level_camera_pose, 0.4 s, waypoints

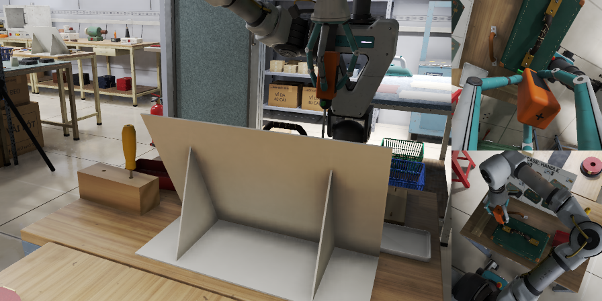R 239 167 970, 5 99 8, 48 -10 87, 35, tips 0 -15 196, 26 13 199, -23 15 199. Camera 1222, 0 32 95, 100 -1 0
R560542493505599508548490587035t500500500i500500500m500500500

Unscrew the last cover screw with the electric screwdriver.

R560541493505600509548490587020t500525490i462479484m536479485
